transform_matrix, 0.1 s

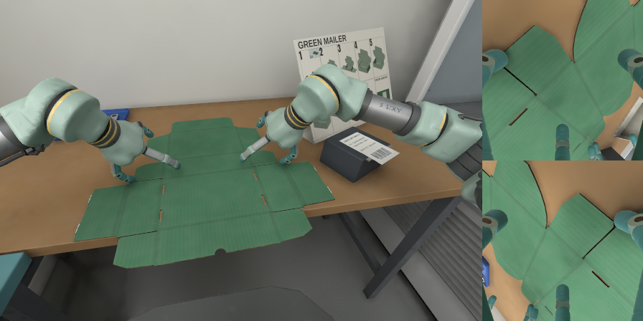R 591 -154 48, 50 29 -82, -86 6 -50, 121, tips 0 -70 146, 58 33 147, -60 35 146. L 586 131 49, 50 -28 -82, 86 8 50, 124, tips 0 70 147, 60 -35 147, -60 -35 146. Base. Camera 109 -14 401, 77 -13 -62, -17 -99 0
right matrix: 0.098 -0.862 0.498 0.591 -0.954 0.061 0.294 -0.154 -0.283 -0.504 -0.816 0.048; gripper: 0.121; thumb: 0.000 -0.070 0.146; index: 0.058 0.033 0.147; middle: -0.060 0.035 0.146
left matrix: 0.075 0.861 0.503 0.586 0.958 0.078 -0.276 0.131 -0.277 0.503 -0.819 0.049; gripper: 0.124; thumb: 0.000 0.070 0.147; index: 0.060 -0.035 0.147; middle: -0.060 -0.035 0.146
base: 0.000 0.000 0.000

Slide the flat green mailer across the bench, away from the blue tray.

right matrix: 0.087 -0.866 0.492 0.559 -0.954 0.069 0.290 -0.172 -0.286 -0.495 -0.820 0.043; gripper: 0.131; index: 0.068 0.045 0.144
left matrix: 0.073 0.865 0.496 0.556 0.954 0.084 -0.286 0.114 -0.290 0.495 -0.820 0.046; gripper: 0.127; index: 0.061 -0.042 0.146; middle: -0.061 -0.035 0.146
